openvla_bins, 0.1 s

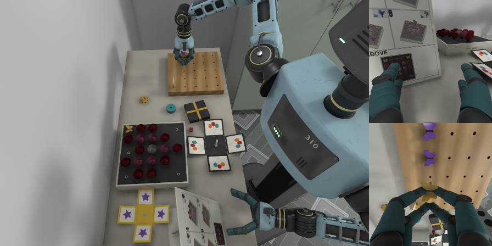R -1 -298 1081, 1 59 81, 100 -4 2, 9, tips 19 -14 130, 19 12 130, -19 3 131, -19 -7 131. L 167 305 782, -94 -2 33, 20 -83 52, 112, tips 19 66 131, 19 -66 131, -19 -66 131, -19 66 131. Base. Camera 1642, -1 -53 -85

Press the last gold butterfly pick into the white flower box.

125 131 119 128 128 128 0 128 128 128 128 128 128 128 128 128 128 128 128 128 128 128 128 128 128 255 128 128 128 128 128 128 128 128 128 128 128 128 128 128 128
